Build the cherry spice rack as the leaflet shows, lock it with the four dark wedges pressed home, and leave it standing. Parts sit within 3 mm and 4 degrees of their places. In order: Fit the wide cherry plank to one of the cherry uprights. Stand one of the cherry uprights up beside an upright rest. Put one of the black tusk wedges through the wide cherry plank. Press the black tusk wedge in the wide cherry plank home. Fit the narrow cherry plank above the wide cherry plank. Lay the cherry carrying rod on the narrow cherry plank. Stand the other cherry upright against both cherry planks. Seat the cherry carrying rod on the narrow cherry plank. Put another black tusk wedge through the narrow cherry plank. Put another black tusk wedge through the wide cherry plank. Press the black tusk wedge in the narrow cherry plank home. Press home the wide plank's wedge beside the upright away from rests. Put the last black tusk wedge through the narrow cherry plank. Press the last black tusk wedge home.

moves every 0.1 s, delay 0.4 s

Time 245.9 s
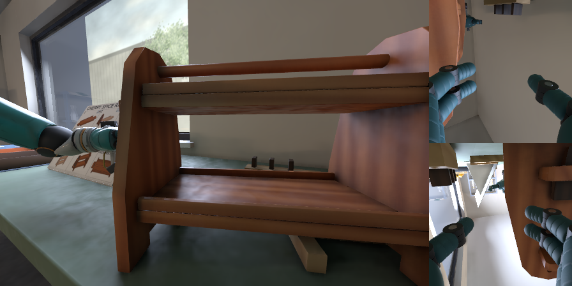C505 R576513318402505518482500402056t500462646i512535646m488535646e635484238 L468503343599495516484499599058t500540646i512465647m488465647e374464284 E514506

R498502509499502498500 L529502509499498505500
R497502508500502498500t500495501 L531502507499499505500
R497502508500503498500 L532502507499499505500
R498502509499503498500 L532503508498499505500
R498502509499502498500 L532502508498500506500
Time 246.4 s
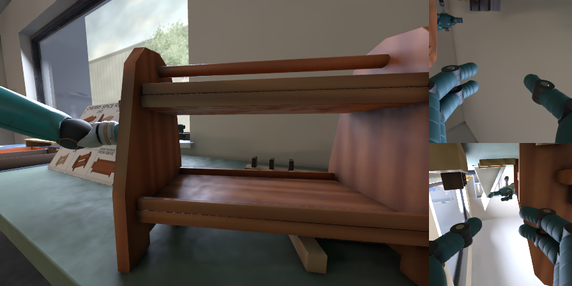C505 R575514323403508522478499402047t500467645i512532646m488532646e634484240 L480502350597500526474500597052t500536646i512466647m488466647e376469288 E514506

R497502508500502498500 L532502507498500506500
R497501508500502498500 L531503507499499506500
R497501508499502498500 L530504507499500505500
R496502508499502498500 L527504507499502505500
R496503508500503498500 L525505505499504506500
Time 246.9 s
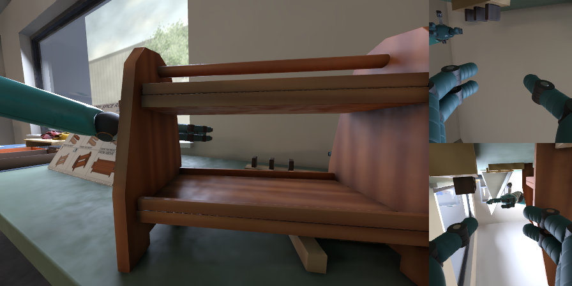C505 R574515328404512526474499404051t500465646i512534646m488534647e633484242 L497503354596510526474500597052t500535646i512466647m488466647e383474298 E514506

R496502508500503499500 L522506504499506506500
R496502507499502499500 L520507502499508505500e524481518
R496502507499502498500 L518507502499509505500
R495502507500502498500 L517507502499510505500
R494503507500502498500 L517508500499511506500
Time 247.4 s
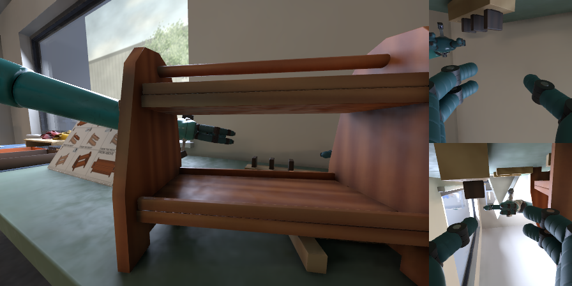C505 R572516332406515530470499405051t500465646i512534646m488534647e633485244 L512506357596520521479499598052t500535646i512466647m488466647e395472308 E514506

R494503507499503498500 L517506500500510506500
R494503507499503498500 L517505500500510505500
R495503507500502498500 L516506501500510505500
R495502507500502498500 L514507502499511503500
R494502507499502498500 L511508502499511502500
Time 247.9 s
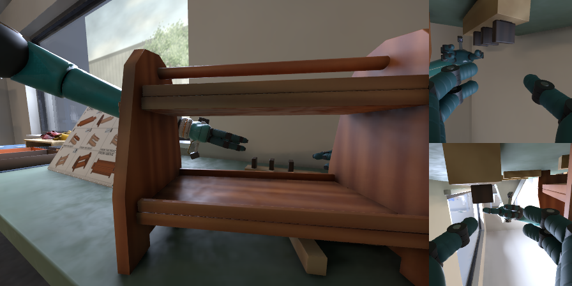C505 R569518336408518533466499406051t500465646i512534646m488534647e632485246 L521511357596529502498499600052t500535646i512466647m488466647e409464317 E514506

R493503507499502498500 L507508503499510500500
R493503506500502499500 L504507504500510498500
R494503506500503499500 L502508505500511497500
R495502506499503498500 L502507506499511497500
R495502506499502498500 L501507505499510497500
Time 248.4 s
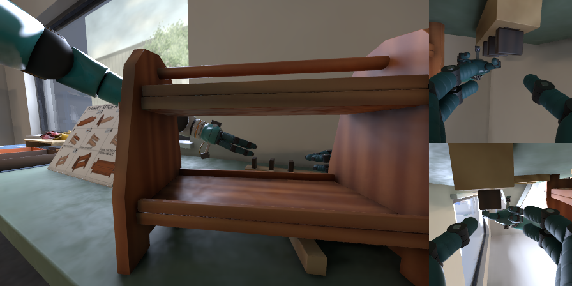C505 R566520340410522537462500407051t500465646i512534646m488534647e630485248 L528515357593533483518501598052t500535646i512466647m488466647e422465322 E514506

R495502506500502498500 L501507504499509497500
R496502505 L501506504499507498500
R497502503500501499500 L501504503500506498500
R498501502 L501503502500504498500
R498500502 L501502501500503499500
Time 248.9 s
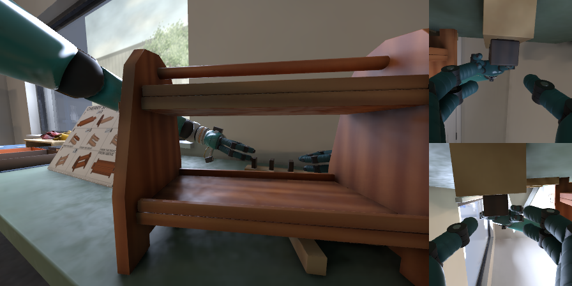C505 R563521344412525540458500409051t500465646i512534646m488534647e630485250 L528519360589528465536500593052t500535646i512466647m488466647e434474325 E514506

hold
hold
hold
R498501501 L500502500
R496502502 L501504500
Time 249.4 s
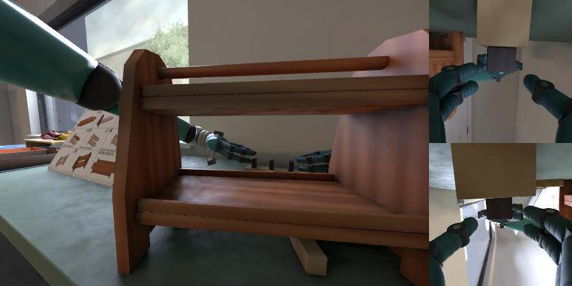C505 R562522345412525541458500409051t500465646i512534646m488534647e629485251 L529520360587526458543500590052t500535646i512466647m488466647e441479325 E514506

R495503502499501500500 L502505500
R494503503 L503506499
R493503503 L503506499
R494503503 L503506499499500500500
R495503503 L503505499
R496502503 L502503499
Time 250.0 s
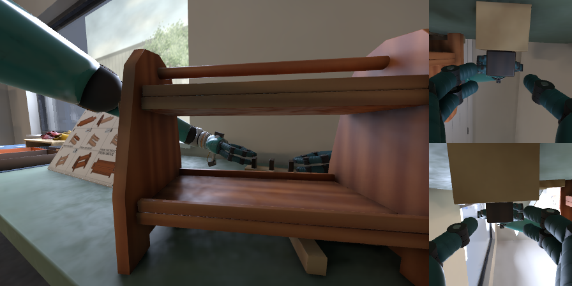C505 R560523346413526542457500410051t500465646i512534646m488534647e628486252 L529521360587526459543500590052t500535646i512466647m488466647e442480325 E514506

L501501500
hold
hold
hold
hold
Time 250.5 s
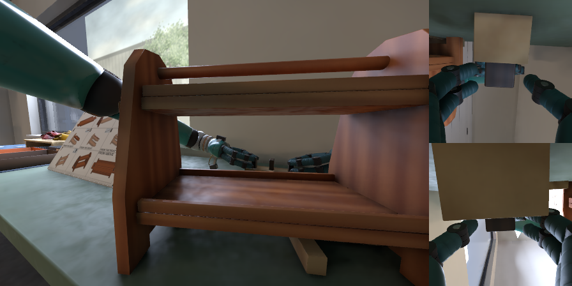C505 R557524347413526542457500410051t500465646i512534646m488534647e627487254 L531524360587526458543500590052t500535646i512466647m488466647e444482325 E514506

hold
R499500499
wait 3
Rt500505500i500495500m500495500 Lt500495500i500505500m500505500
hold
Rt500505500i500495500m500495500 Lt500495500i500505500m500505500
Rt500505500i500495500m500495500 Lt500495500i500505500m500505500
Rt500506500i500495500m500495500 Lt500495500i500505500m500505500
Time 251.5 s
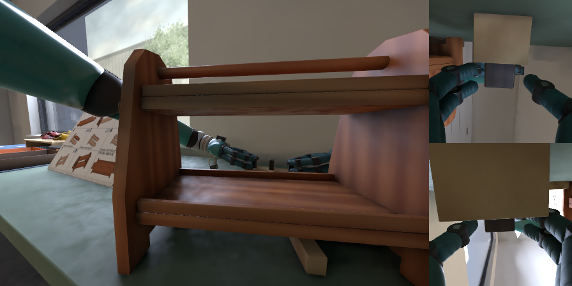C505 R557524347413526542457500410050t500466646i512533646m488533647e627487254 L531524360587526458543500590051t500535646i512467647m488467647e444482325 E514506

Rt500506500i500495500m500495500 Lt500495500i500505500m500505500
Rt500506500i500495500m500495500 Lt500495500i500505500m500505500
Rt500506500i500495500m500495500 Lt500495500i500505500m500505500
Rt500502500i500499500m500499500 Lt500497500i500501500m500505500
Rt500506498i500496499m500496499 Lt500495498i500504499m500503499
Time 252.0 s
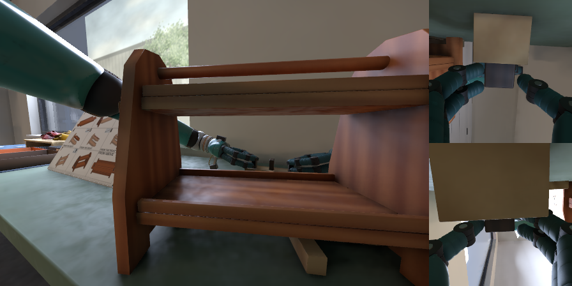C505 R557524347413526542457500410033t500474646i512525646m488525647e627487254 L531524360587526458543500590035t500527646i512475647m488475647e444482325 E514506

Rt500511496i500493498m500492498 Lt500490497i500507498m500507498
Rt500514495i500490497m500490497 Lt500486495i500511496m500510496
hold
Rt500514495i500489497m500489497 Li500512497m500511497
Li500511497
